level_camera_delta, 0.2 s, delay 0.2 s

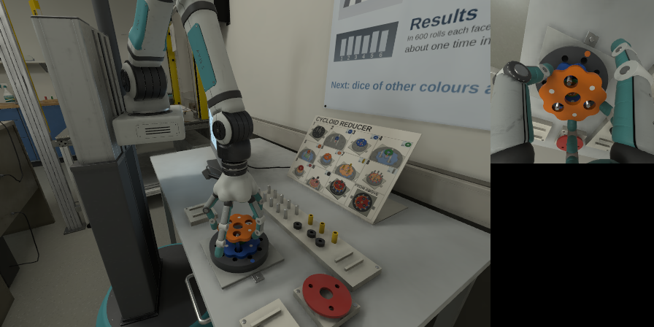R -30 352 467, 0 100 0, 100 0 -4, 96, tips 0 -58 146, 90 -29 145, 33 44 147, -33 44 147, -100 -32 140. Base. Camera 436, -1 37 93, 100 3 0

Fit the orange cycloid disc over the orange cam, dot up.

R500506499500500500485t500523496i500500500m483482495r516483495l500500500 B500500500
